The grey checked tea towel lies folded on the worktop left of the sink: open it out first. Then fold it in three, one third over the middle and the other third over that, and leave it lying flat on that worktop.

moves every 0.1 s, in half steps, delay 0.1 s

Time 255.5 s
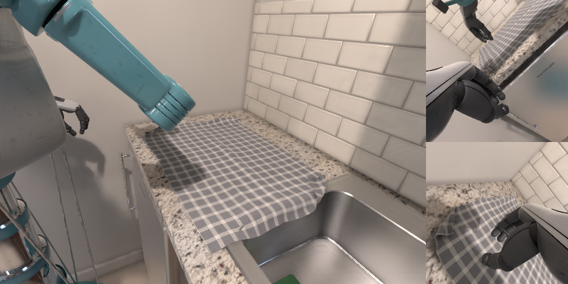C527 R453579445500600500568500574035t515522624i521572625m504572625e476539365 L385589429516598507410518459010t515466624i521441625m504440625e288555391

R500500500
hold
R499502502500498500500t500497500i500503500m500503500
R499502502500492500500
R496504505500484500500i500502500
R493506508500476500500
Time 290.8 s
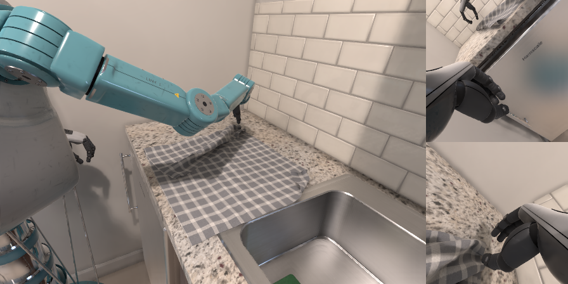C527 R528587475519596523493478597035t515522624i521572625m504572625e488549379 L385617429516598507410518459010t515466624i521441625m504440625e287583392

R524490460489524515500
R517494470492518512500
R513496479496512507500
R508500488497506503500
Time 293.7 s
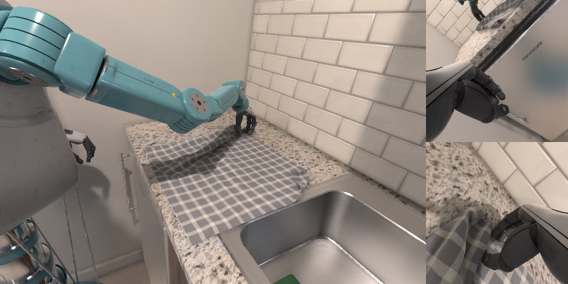C527 R535600466500600500574500568035t515522624i521571625m504572625e484550384 L385617429516598507410518459010t515466624i521441625m504440625e287583392

R500502500t500499500i500501500m500500501
Rm500501500
R500502500
R500502500
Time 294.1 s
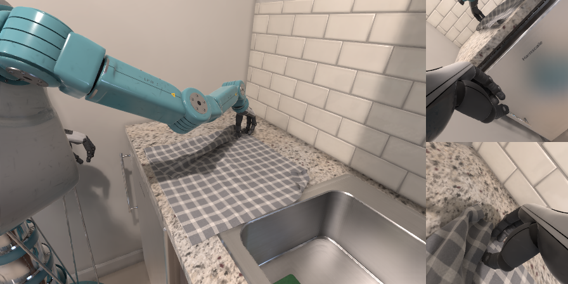C527 R535600466500600500574500568034t515523624i521571625m504572625e484550384 L385617429516598507410518459010t515466624i521441625m504440625e287583392

R500504500
hold
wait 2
R500502500
Rm500500501
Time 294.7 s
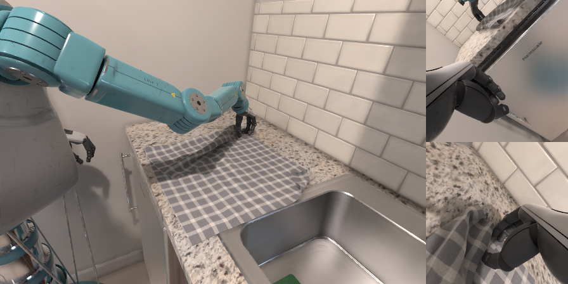C527 R535601466500600500574500568033t515523624i521571625m504571625e484550385 L384617429516598507410518459010t515466624i521441625m504440625e287583392

R500504500i500500501
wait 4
Rt500504501i500493500m500495500
R498504499500500500500
Rt500504500i500493499m500494499
R501506498500500500500t500506500i500492500m500494500
Rt500506500i500493500m500495500
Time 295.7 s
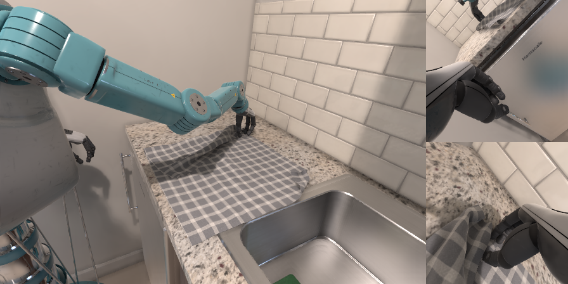C527 R535601466500600501574499568025t515526625i521565626m504566625e484551384 L384617429516598507410518459010t515466624i521441625m504440625e287583392

R501504498i500494500m500495500
Rt500506500i500492499m500494500
Rt500507499i500492499m500495500
Rt500507499i500492499m500495500
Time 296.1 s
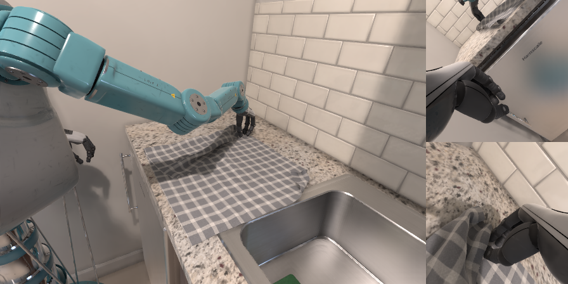C527 R535601466500600501573499568014t515531625i521558626m504560625e484551384 L384617429516598507410518459010t515466624i521441625m504440625e287583392

Rt500507499i500493499m500494499
Rt500505500i500493499m500494500
Rt500501499i500497499m500495500
Rt500501499m500495500
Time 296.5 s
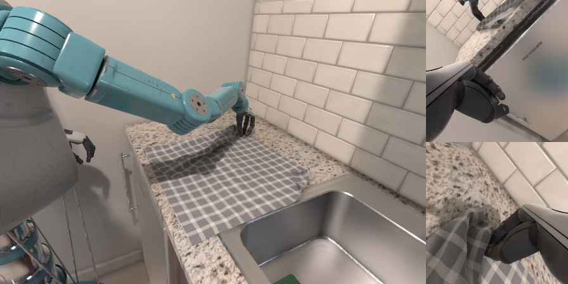C527 R535601466500600501574499568005t515534625i521553626m504554625e484551384 L384617429516598507410518459010t515466624i521441625m504440625e287583392

Rt500504499
Rt501516496i499491497m500497498
Rt503527490i498485493m501495496
Rt504535485i497479490m501492495
